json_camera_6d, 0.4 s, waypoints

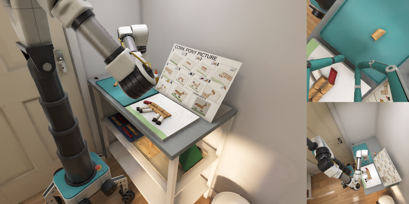R -65 -82 974, 0 84 55, 62 -43 65, 25, tips 0 -42 199, 6 4 199, -6 3 199. Base. Camera 532, 0 -84 -55
{"arm": {"position": [-0.065, -0.082, 0.974], "rotation": [-0.782, -0.341, 0.522, 0.623, -0.428, 0.655], "gripper": 0.025, "thumb": [0.000, -0.042, 0.199], "index": [0.006, 0.004, 0.199], "middle": [-0.006, 0.003, 0.199]}, "base": [0.000, 0.000, 0.000]}

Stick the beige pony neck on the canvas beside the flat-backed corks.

{"arm": {"position": [-0.113, -0.101, 1.051], "rotation": [-0.578, -0.446, 0.683, 0.816, -0.314, 0.485], "gripper": 0.023, "thumb": [0.000, -0.042, 0.200], "index": [0.005, 0.004, 0.199], "middle": [-0.005, 0.004, 0.199]}, "base": [0.000, 0.000, 0.000]}
